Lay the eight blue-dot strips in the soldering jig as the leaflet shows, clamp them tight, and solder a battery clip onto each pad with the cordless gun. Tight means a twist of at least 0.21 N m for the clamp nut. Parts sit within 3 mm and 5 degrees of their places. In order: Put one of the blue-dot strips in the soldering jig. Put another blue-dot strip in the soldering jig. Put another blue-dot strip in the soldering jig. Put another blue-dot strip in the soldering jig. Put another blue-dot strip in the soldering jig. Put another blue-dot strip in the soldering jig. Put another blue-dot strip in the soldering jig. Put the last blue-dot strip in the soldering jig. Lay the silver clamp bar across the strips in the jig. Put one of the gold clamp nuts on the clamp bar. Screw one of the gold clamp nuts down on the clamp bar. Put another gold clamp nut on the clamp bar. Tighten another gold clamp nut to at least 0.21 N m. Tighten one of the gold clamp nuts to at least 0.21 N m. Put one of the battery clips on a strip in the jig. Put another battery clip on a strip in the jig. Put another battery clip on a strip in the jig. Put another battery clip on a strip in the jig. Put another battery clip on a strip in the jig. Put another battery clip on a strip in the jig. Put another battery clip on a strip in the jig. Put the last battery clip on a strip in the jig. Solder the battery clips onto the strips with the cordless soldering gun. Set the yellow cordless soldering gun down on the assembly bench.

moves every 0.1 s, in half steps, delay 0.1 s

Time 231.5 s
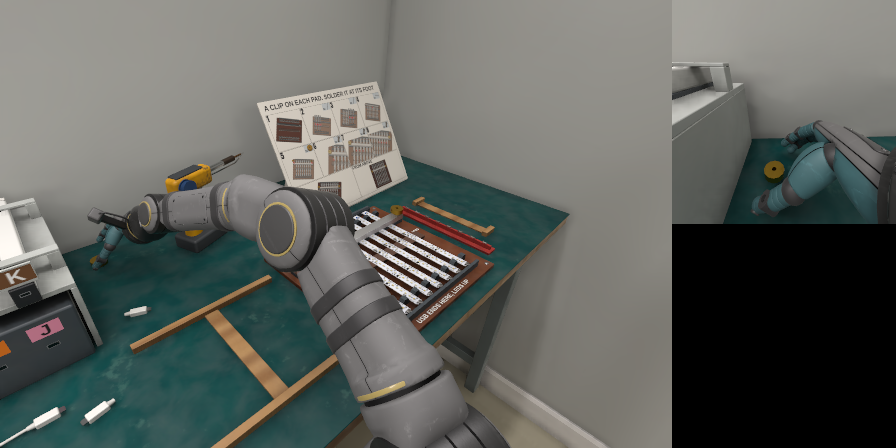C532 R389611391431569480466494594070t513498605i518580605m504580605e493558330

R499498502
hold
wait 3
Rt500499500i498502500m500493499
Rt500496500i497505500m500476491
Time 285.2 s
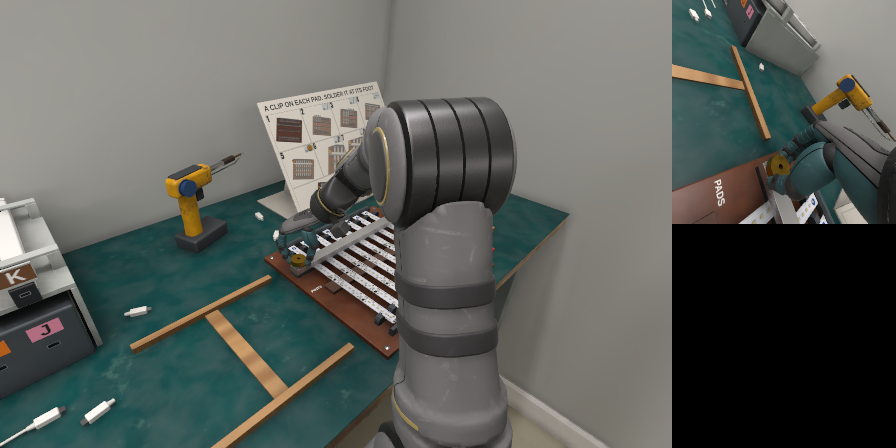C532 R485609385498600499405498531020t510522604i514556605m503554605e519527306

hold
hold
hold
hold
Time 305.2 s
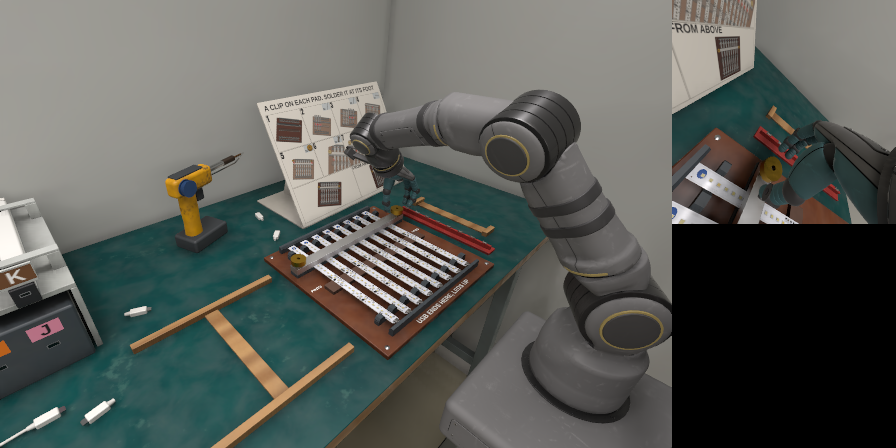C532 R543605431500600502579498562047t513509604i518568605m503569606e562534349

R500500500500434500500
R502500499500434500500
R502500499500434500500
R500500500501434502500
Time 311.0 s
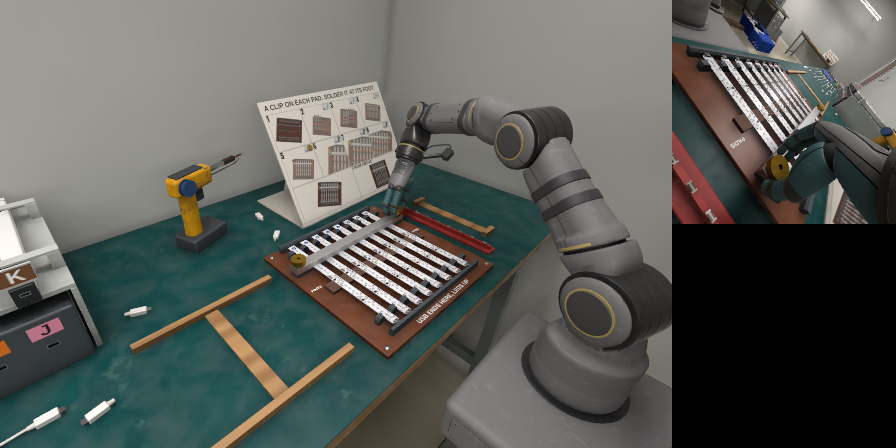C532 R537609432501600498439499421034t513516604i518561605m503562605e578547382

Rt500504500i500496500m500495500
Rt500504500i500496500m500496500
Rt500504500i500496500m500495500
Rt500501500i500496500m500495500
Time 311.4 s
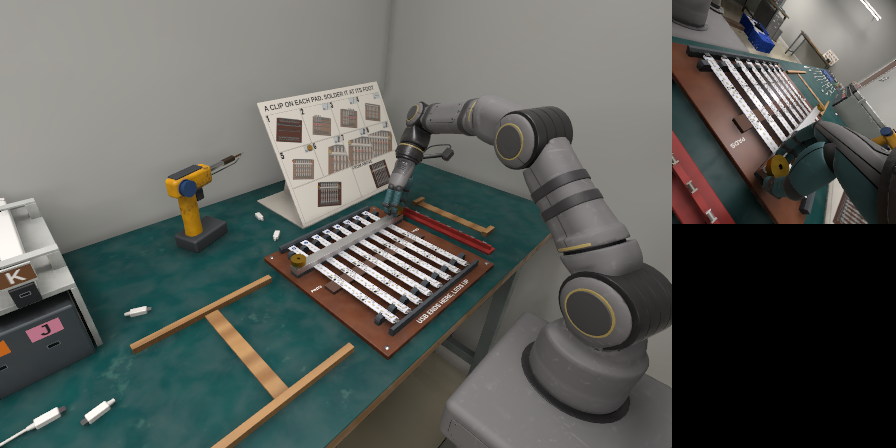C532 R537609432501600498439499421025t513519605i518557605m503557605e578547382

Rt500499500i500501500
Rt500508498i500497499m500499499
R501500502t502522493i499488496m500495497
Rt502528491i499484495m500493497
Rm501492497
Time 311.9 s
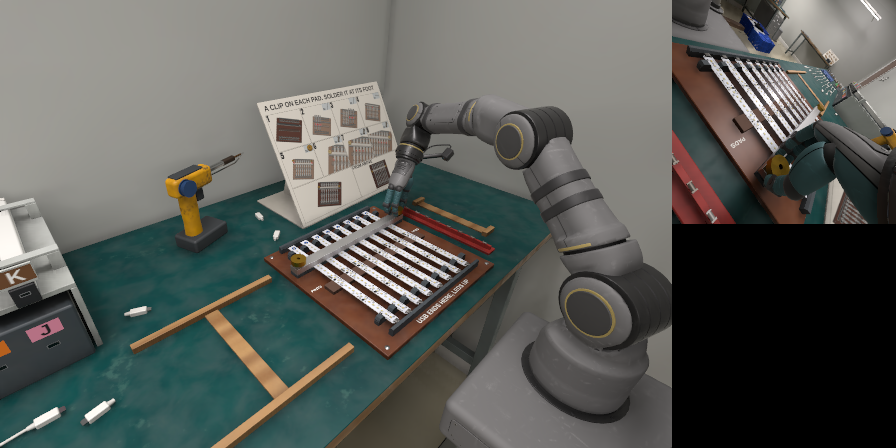C532 R537609432501600498439499421021t514522604i518556605m503556605e578547382

Rt502526490i499483494m501491496
Rt502529488i499481493m501489496
Rt503532485i499479491m500488495
Rt503533485i499478491
hold
Rm501488495
R496500501500508500500
R497498503500520500500
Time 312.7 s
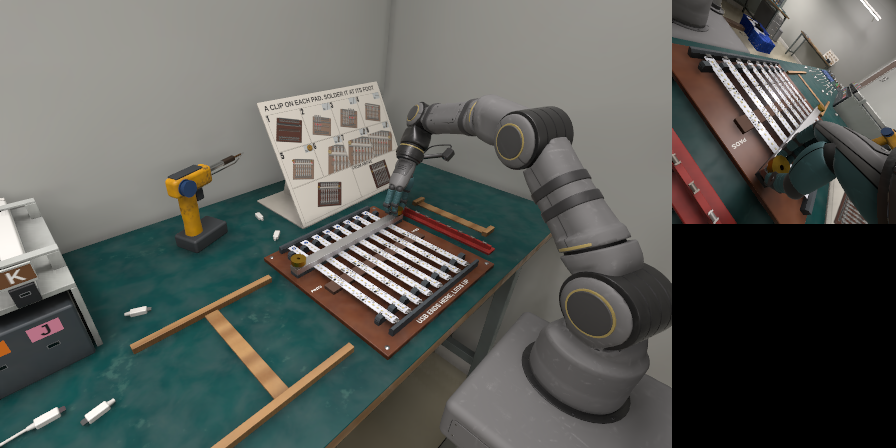C532 R537609432501600498439499421020t514523604i515555605m502555605e578546382

R497498503500534500500
R497498503500542500500
R497500503500546500500t502533484i502477491
R497500503500546500500
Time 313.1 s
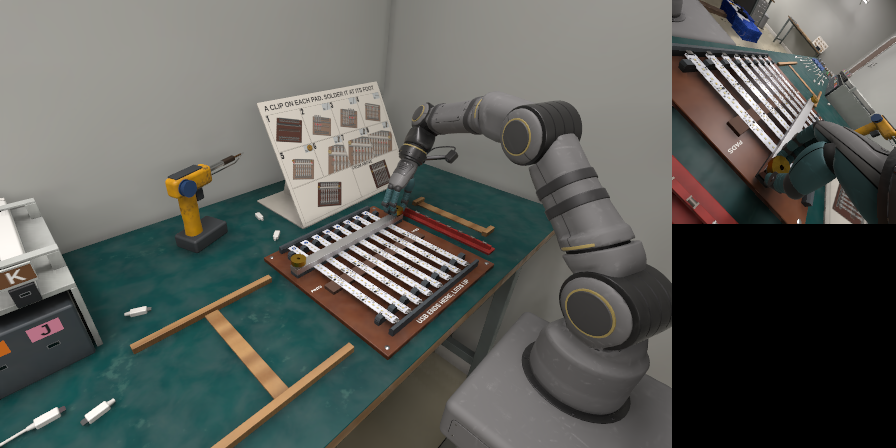C532 R537609432501600497426499433020t513523604i515555605m503555605e580543379

R497498503501542502500
R497498505501534502500
R497498505501526502500
R497500505502520499500
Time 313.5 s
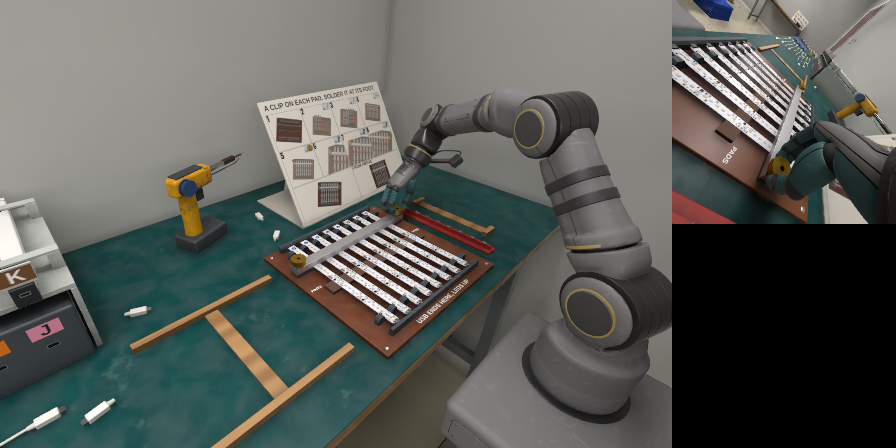C532 R538609433500600497415498448020t511522604i516554605m503556605e582539376

R498498507502518499500
R498498507502518499500
R498498507500518500500
R498500507500516500500
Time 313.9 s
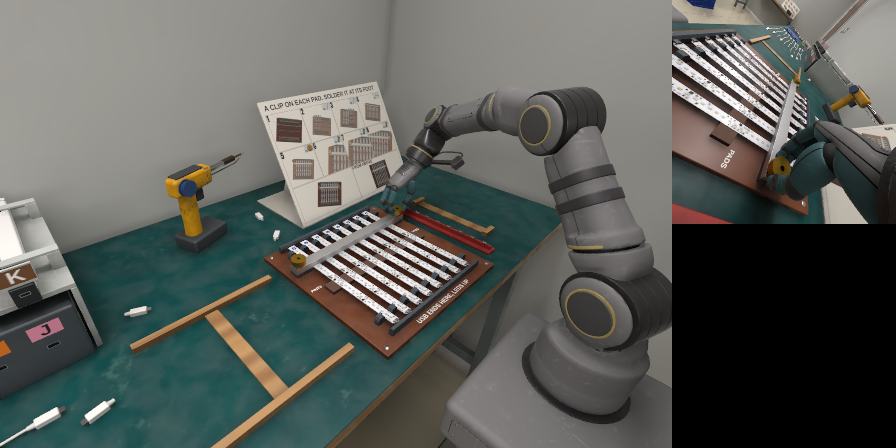C532 R538609433500600498410499456020t510522604i516554605m503556605e582538374

R498500507500516500500
R498500507500516500500
R498498507501518502500
R498500507502518501500
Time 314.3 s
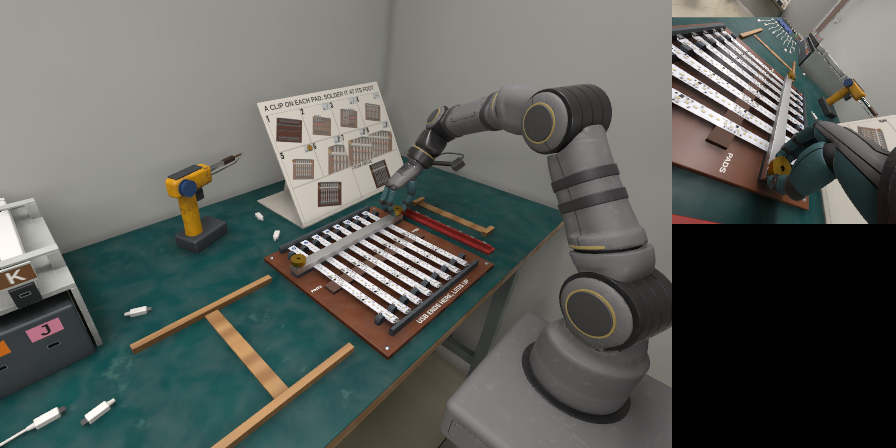C532 R538609433500600497407499462020t510522604i516554605m503556605e583536373

R498500507502518499500
R498500507502516499500t507534484i501479491
R498500507500516500500
R500500506500516500500i499481492m501487495
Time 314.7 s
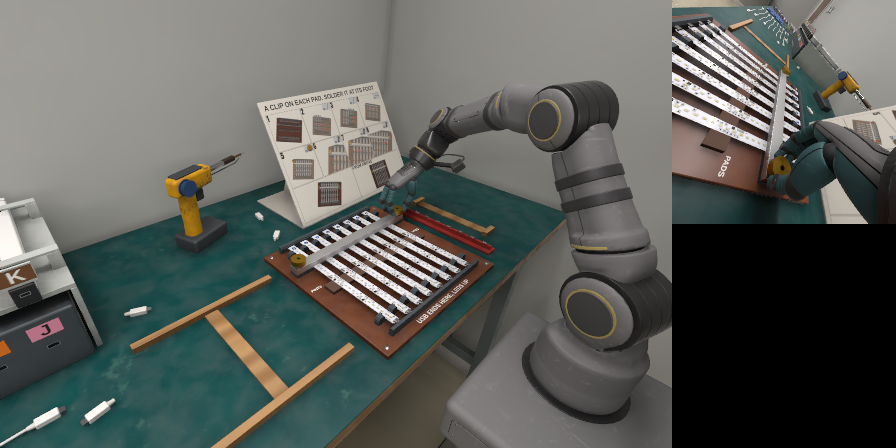C532 R538609434499600498405499470018t510523604i524550604m503557605e583535371

R499498504500518500500t507533484i493486494m500486494
R499498504500518500500
R498500507500522500500
R498500507502530499500t509533484i497482492
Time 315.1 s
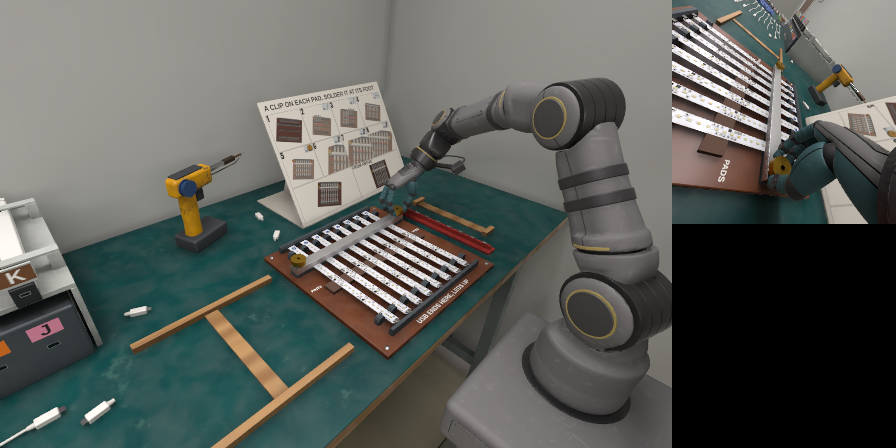C532 R538609433499600497402499478019t510523604i519553605m502557605e584534369

R498500509502534499500
R498498509502530499500
R501498510500524500500
R501498510500520500500
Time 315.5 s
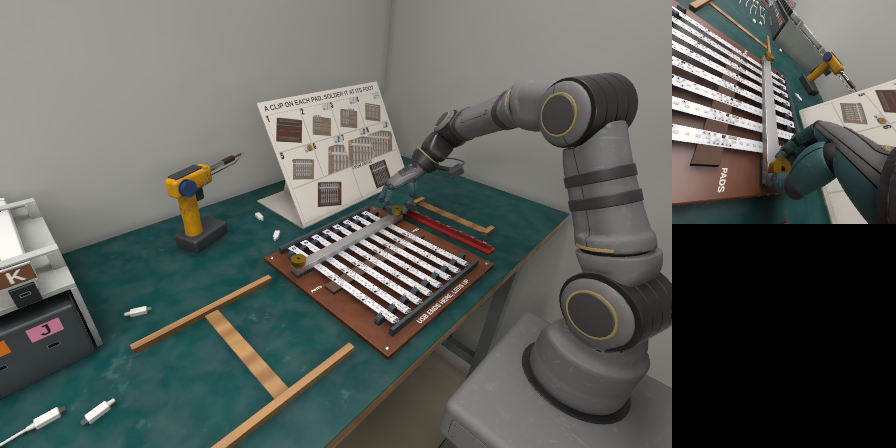C532 R538609434499600498400499493019t513523604i516553604m502556605e584532366

R500498508500520500500
R500498508502518499500
R501500502500496500500
hold
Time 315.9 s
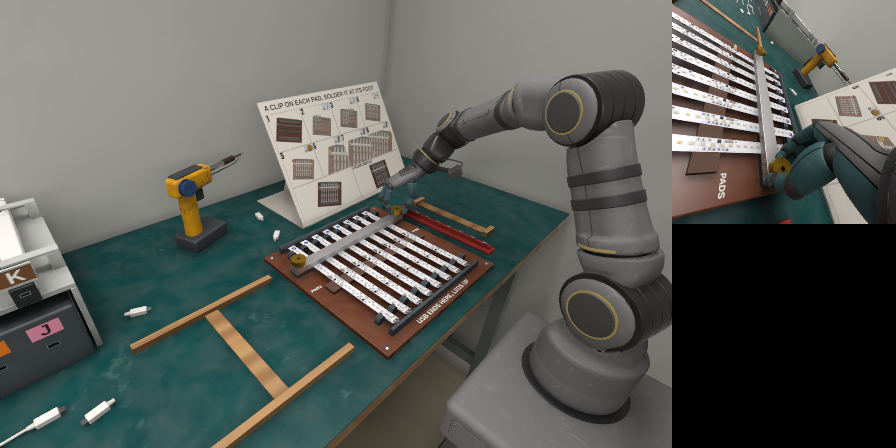C532 R538609434499600498400499500019t513523604i516553604m501556605e585531364

hold
hold
Rt504532485i501480492
R501500504500506500500
R501500504500516500500
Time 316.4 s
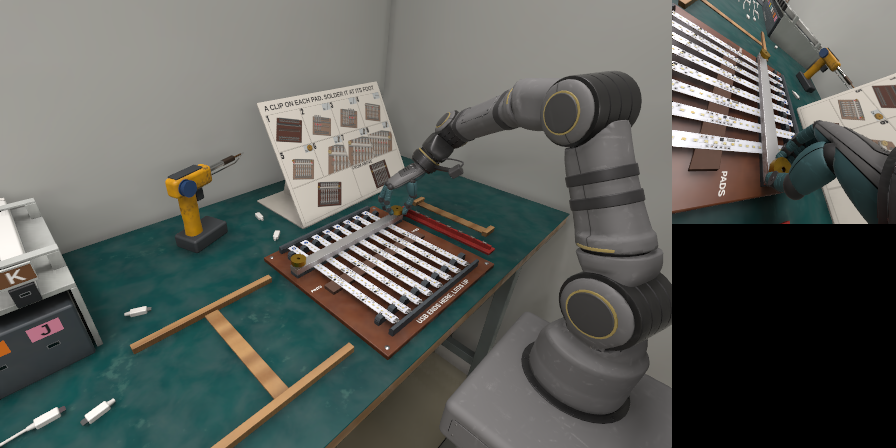C532 R538609433499600497400499495018t514523604i515553604m501556605e585531365

R501500504500528500500
R502500506500536500500
R500500506500534500500
hold
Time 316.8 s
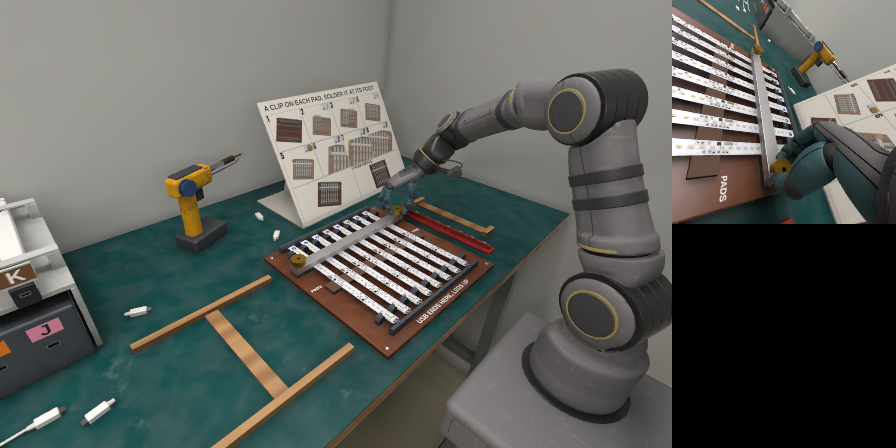C532 R538609433499600497400499507019t512523604i515553604m501556605e585530362

hold
hold
hold
R502500506502518499500
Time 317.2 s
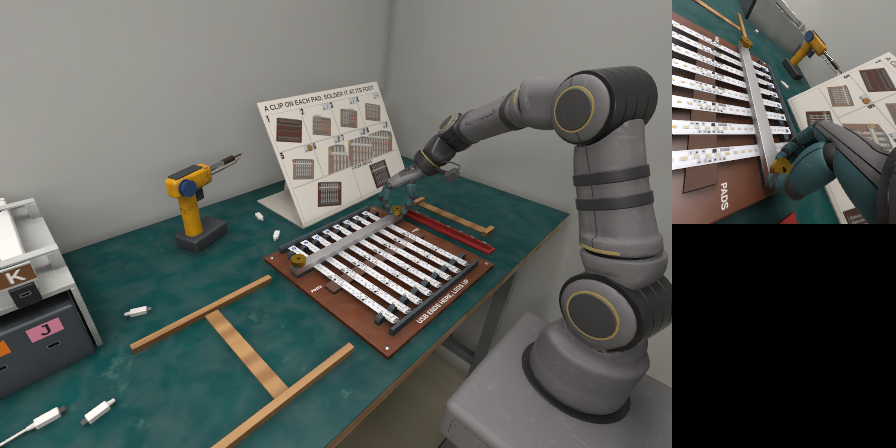C532 R538609433498600497401499514019t512523604i515553604m501556605e585529361

R502500506502530499500t505532485i502481492
R502500506500530500500
hold
Rt505532485i497485493m502485494
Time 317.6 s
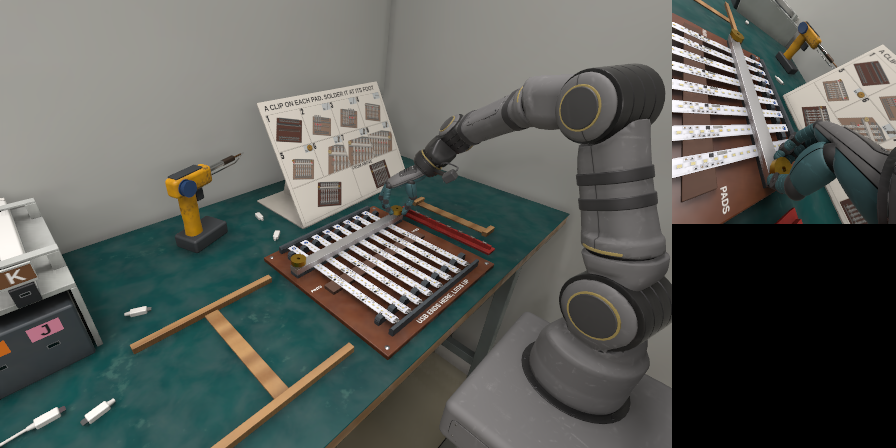C532 R539609434498600498403499525018t511523604i521551604m502557605e586528359

hold
hold
hold
R502500506500514500500t507532485i498484493m501484493
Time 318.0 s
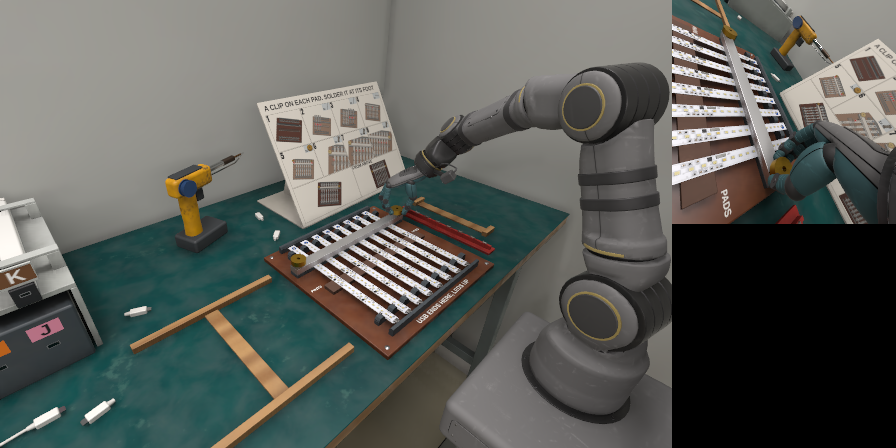C532 R539609434498600497404499527018t510523604i519551604m503557605e586528359

R502500506500524500500
R502500506500534500500
R504500505502536499500t509532485
R504500507502528499500
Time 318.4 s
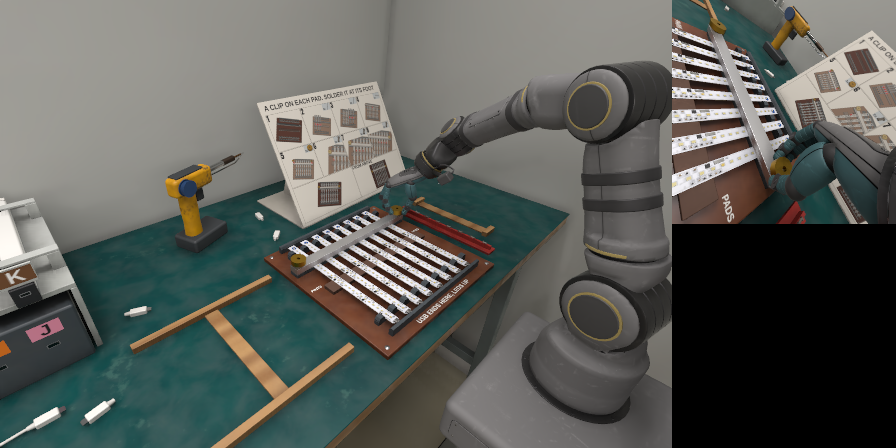C532 R539609434497600498408499539018t508524603i519551604m503558605e587527356

R504500507
R504500507500510500500
Rt511532485m501483493
hold
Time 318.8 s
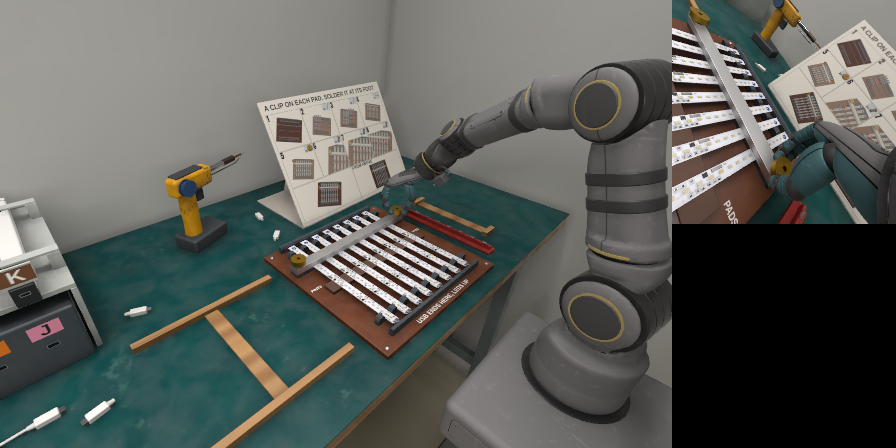C532 R539609434497600498411498545018t508524603i519551604m504558605e587526355

Rt512533485
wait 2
R504500505500516500500
R504500505500530500500t513533484m499482492
R504500505500530500500
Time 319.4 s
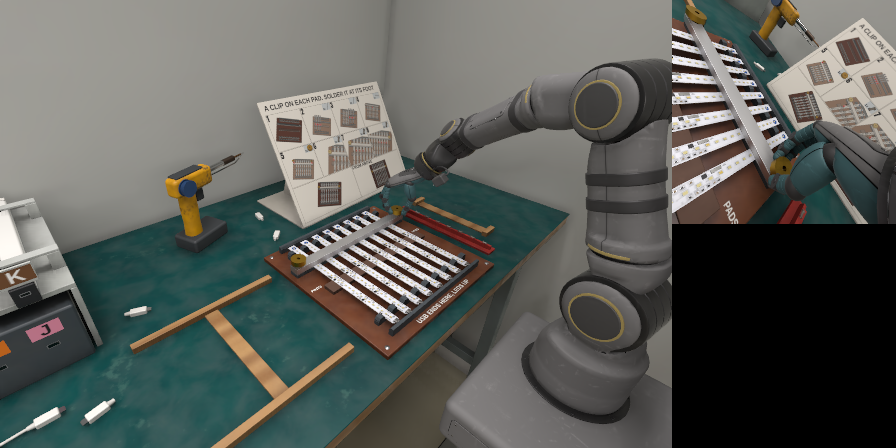C532 R539609434497600498413498550018t510523604i519551604m504558605e587526354

hold
hold
Rt503525488i498485493
Rt495512494i498483492m502485496
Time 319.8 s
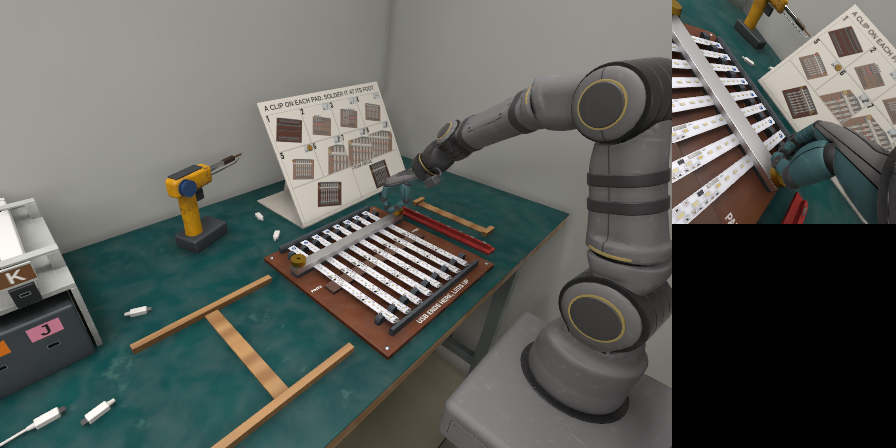C532 R538609434497600498418498557000t524545596i518548603m502554604e587526353

Ri499482492
Rt494512494
Rt494514492i497482492m501484494
R515500502499504498500i499481491
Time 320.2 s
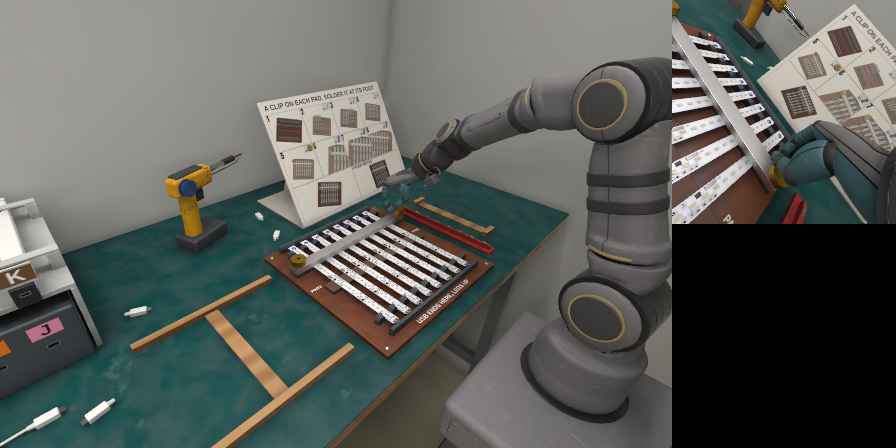C532 R538609434497600499418498557000t523545597i517547604m504553606e587526353

R515500502499514498500
R515502502499524498500m500484493
R515502502500532500500t494513492i499480490
R515502502500538500500
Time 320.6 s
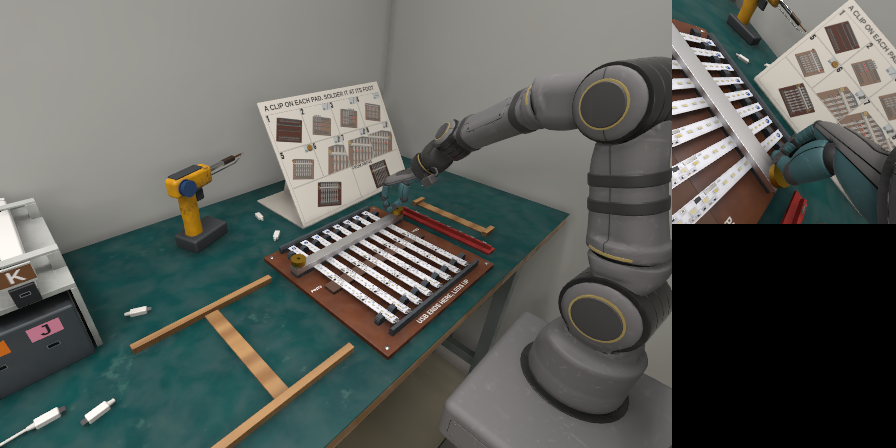C532 R538609434497600499423498564000t524546597i517547604m504554606e587525352

R515502502500540500500i499481490
R504498501500498500500
Rt494513492i499480490m500482493
hold
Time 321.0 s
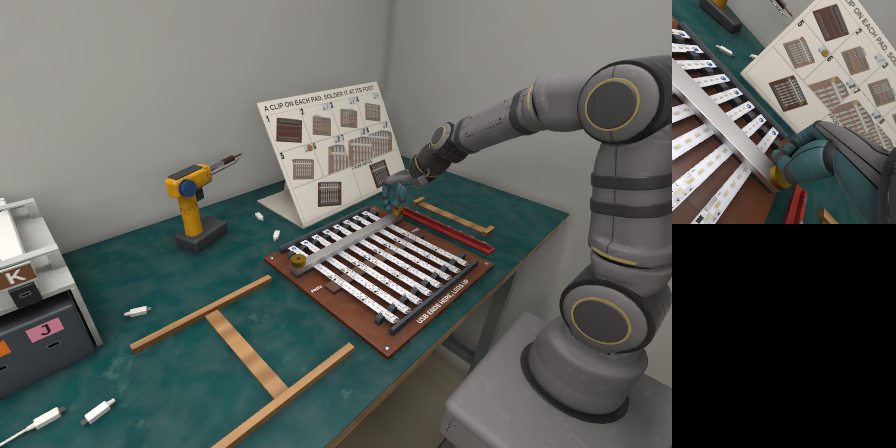C532 R538609434497600499427498569000t524546597i517546604m504553606e587525351

Rt494514492
Rt494515491i499480490m501483492
Rt498514492m501485493
R508492500t496508496i499486493m501488494
R508482500t493487505i501504500m501501498
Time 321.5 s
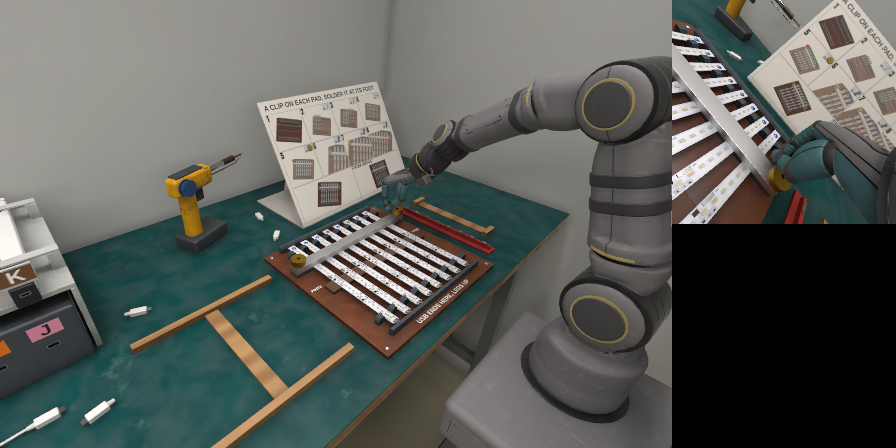C532 R538609434496600499425498566000t525547597i517544604m502551606e587525351

R508478500500492500500t490468508i501521502m501511499
R508480500500478500500t491467507i499525502m501513499
R506488500500464500500t489471504m501514499
R504496501500454500500t493483500i499510500m501510500
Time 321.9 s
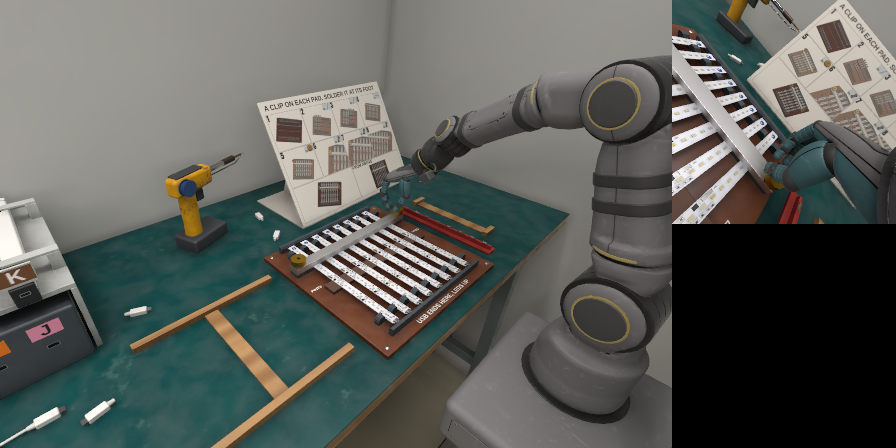C532 R539606434497600499421498562030t518520605i519563606m503562605e588525351

R504498501500448500500t495493499
R504500501500446500500m500502500
R505500503500446500500
R505500503500446500500
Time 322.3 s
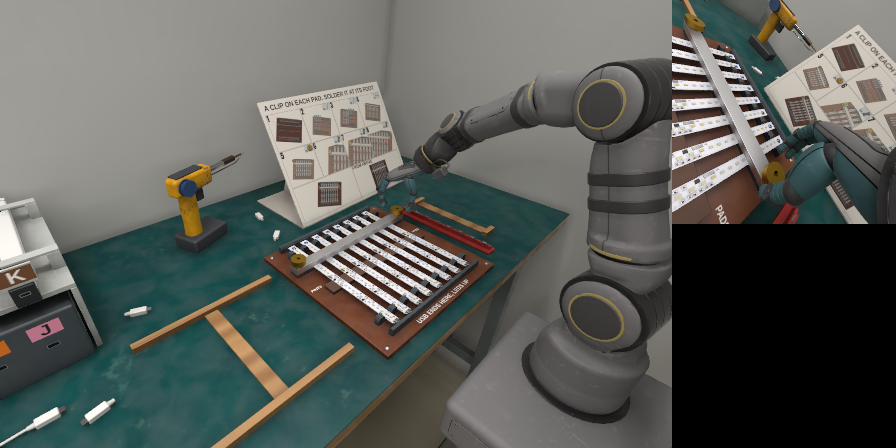C532 R538605434497600499408498538047t513510604i518569606m504569605e587527356

R507498502500444500500
R507498502500444500500
R507498502500444500500
R507500502500446500500
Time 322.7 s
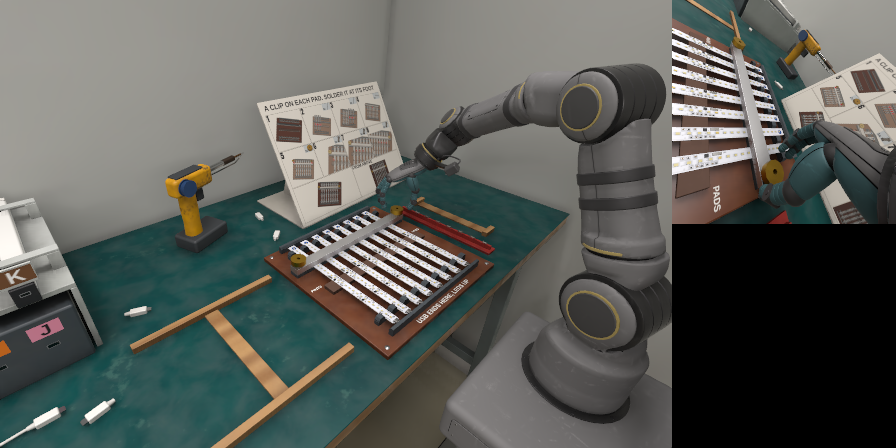C532 R538605434498600498400498510047t513510604i518569606m504569605e586529362

R507500502500448500500
R506500500500450500500
R504500501500458500500
R502500501500466500500
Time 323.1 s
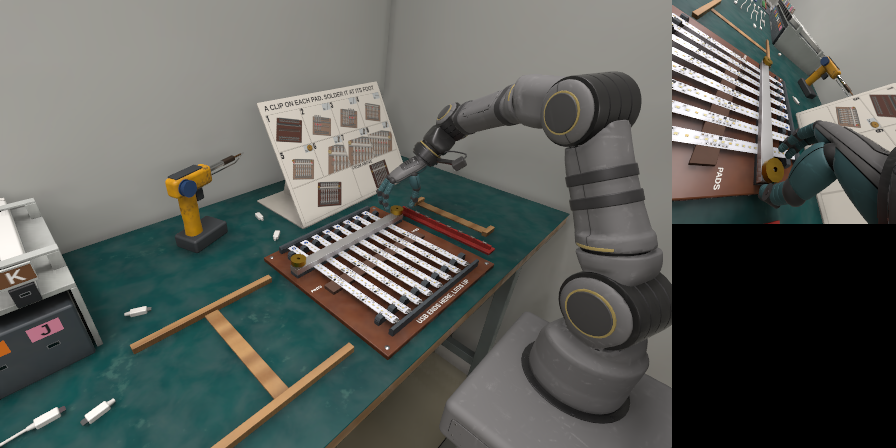C532 R539605434499600498402498482047t513510604i518569606m504569605e585533368

R501500502500478500500
hold
hold
hold
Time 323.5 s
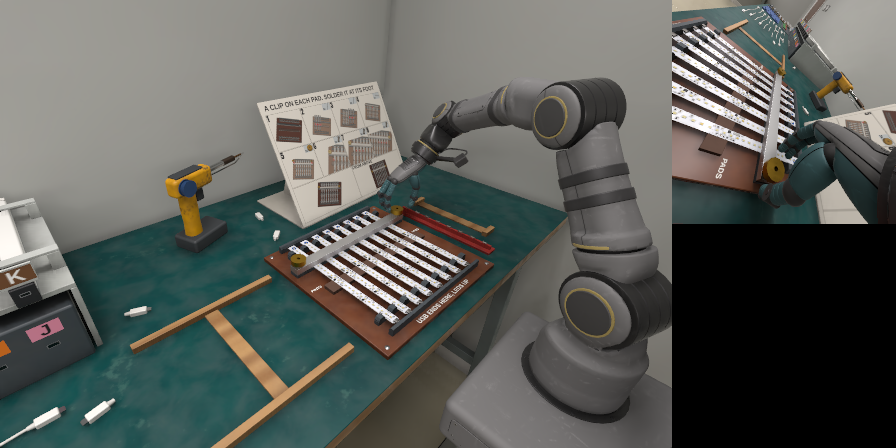C532 R539605434499600498405498470047t513510604i518569606m504569605e584534370

R500506500
R498510501
R496516501
R496520499
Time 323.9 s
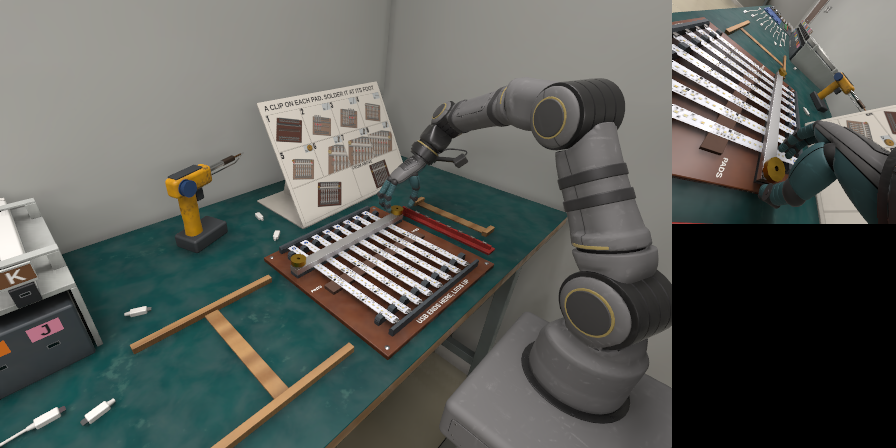C532 R538606434499600498405498470047t513510604i518569606m504569605e584534370

R496518499
R496516501
hold
hold
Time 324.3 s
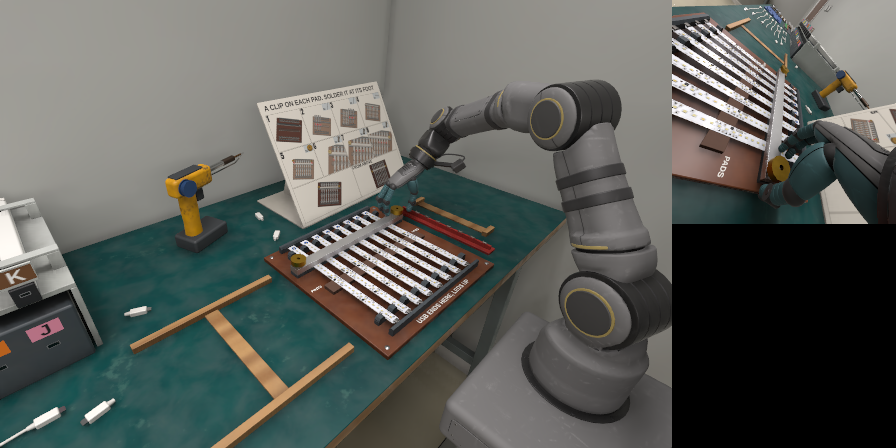C532 R538609434499600498405498470047t513510604i518569606m504569605e584535371

hold
Rt500504500i500497500m500497500
R499500502t500506500i500495500m500495500
hold
Rt500505500i500495500m500495500
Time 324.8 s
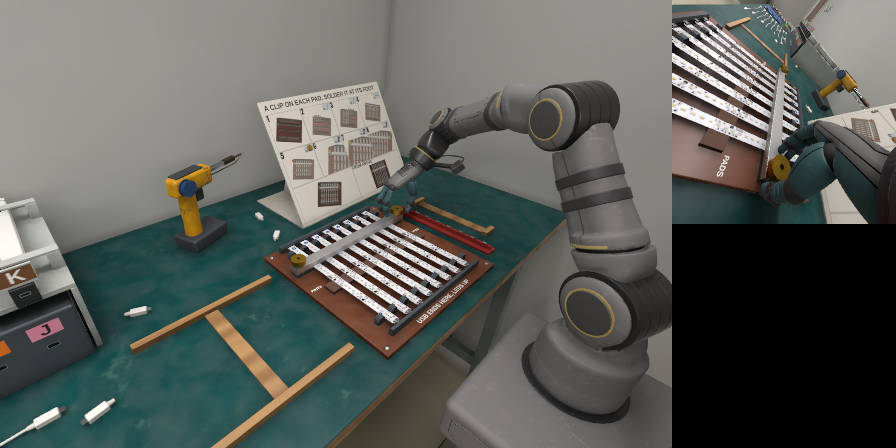C532 R538609434499600498405498470038t513514604i518565605m504565605e584535371

R500500500t500504500i500495500m500495500
Ri500495500m500495500
Rt500503500i500495500m500495500
Rt500503500i500495500m500495500
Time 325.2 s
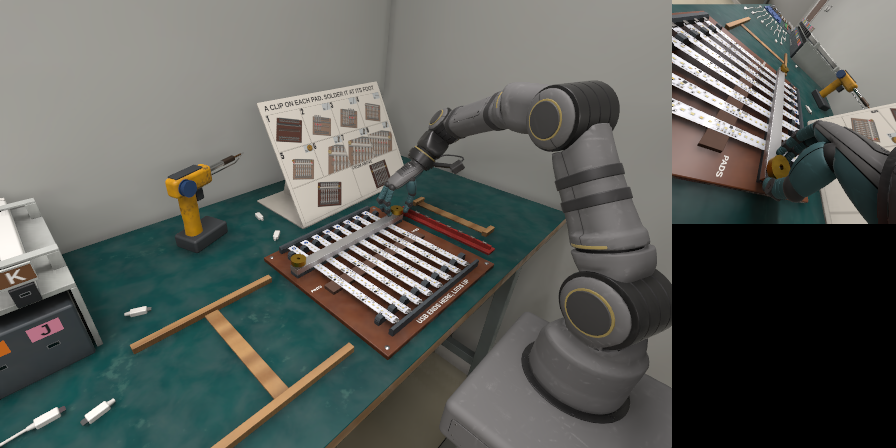C532 R538609434499600498405498470029t513518604i518559605m504560605e584535371

Rt500503500i500495500m500495500
Rt500503500i500494500m500495500
Rt500504500i500494500m500495500
Rt500504500i500494500m500495500
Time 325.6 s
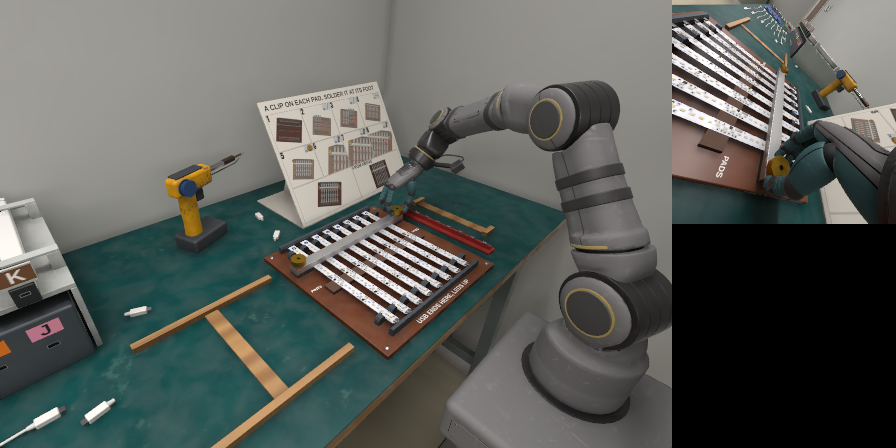C532 R537609434499600498405498470021t513520604i518554606m503555605e584535371

Rt500504500i500494500m500494500
Rt500505500i499499499m500499499
Rt500502500i499497499m500498499
Rt501514496i499488496m500494497
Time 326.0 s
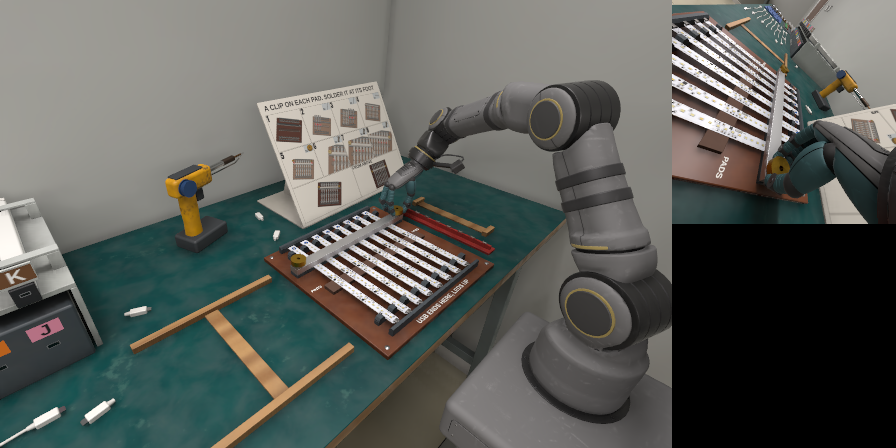C532 R537609434499600498405498470018t513522605i518552606m503554606e584535371

Rt502527489i499479492m500488496
Rt503531486i498477490m501487495
R501500504502502499500t503534483i499475487m501487494
R500500506500512500500
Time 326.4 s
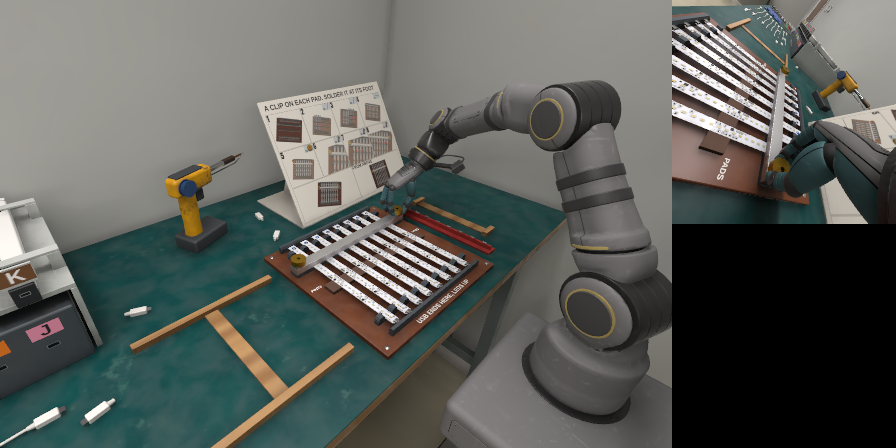C532 R537609433499600498405498470011t516526604i518548605m504551605e584535371

R500500506500522500500
R500500506500532500500t502533483i498476487m500486493
R500500506500534500500
R500500508502528499500
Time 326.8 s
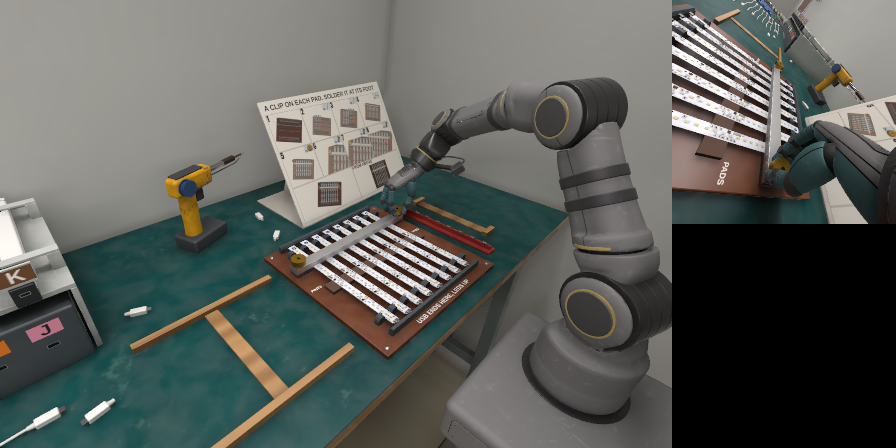C532 R537609433499600497402498482006t518530603i518546605m502551605e584533368

Rt500530484i498477488m502485494
Rt496518490
hold
Rt492507497i499487493m503488495
